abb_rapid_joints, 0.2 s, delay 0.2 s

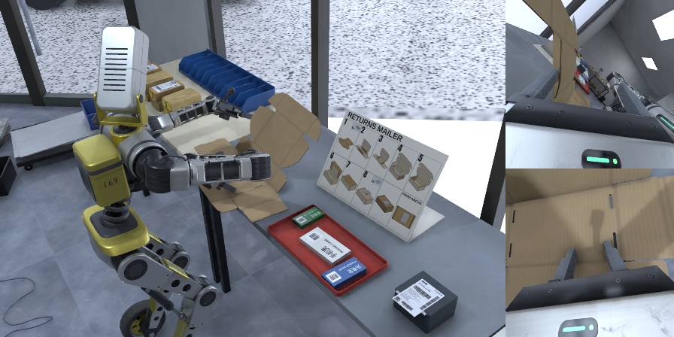R joints 81 20 -113 133 -150 98 -60, 353 -50 818, 66 0 -75, 0 -100 0, 50. L joints 43 31 -25 60 138 -79 -48, 555 162 967, 13 -98 17, -78 0 62, 110. Torso joints 346. Base. Camera -350 -1436 1948, 42 71 -57, 83 -55 -7
T_ROB_R: MoveAbsJ [81.2,19.5,-113.4,133.0,-150.1,97.7,-60.0], vmax, fine, tool0;
T_ROB_R: g_MoveTo 50.1;
T_ROB_L: MoveAbsJ [43.3,31.1,-25.3,59.8,138.3,-78.7,-48.0], vmax, fine, tool0;
T_ROB_L: g_MoveTo 110.0;
Set_torso [346.0];
Set_base [0.0,0.0,0.0];

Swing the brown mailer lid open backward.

T_ROB_R: MoveAbsJ [80.7,19.8,-113.9,132.1,-150.1,96.3,-60.4], vmax, fine, tool0;
T_ROB_L: MoveAbsJ [46.7,31.2,-26.8,51.7,140.5,-82.6,-49.8], vmax, fine, tool0;
Set_torso [345.1];
